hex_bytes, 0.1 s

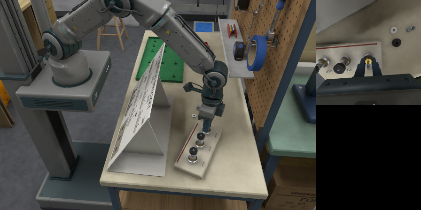R 168 671 638, 0 100 0, 45 0 89, 18. Base. Camera 1546, -1 66 75, 100 1 0

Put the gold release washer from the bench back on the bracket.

8057FE810800800800EBA800800800
